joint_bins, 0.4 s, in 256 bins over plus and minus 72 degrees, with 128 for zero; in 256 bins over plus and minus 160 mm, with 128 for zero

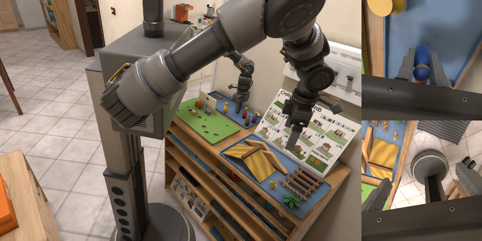R joints 133 -1 -136 98 -38 37 -165, 517 -59 409, 0 0 -100, -11 -99 0, 110. L joints 55 69 -90 72 -55 -2 54, 399 617 54, 0 0 -100, 63 77 0, 23. Torso joints 932. Base. Camera 295 -686 862, -17 79 -59, 97 24 4

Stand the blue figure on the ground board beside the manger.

128 128 128 128 128 128 128 255 141 146 137 156 105 125 138 1 128 128 128 128
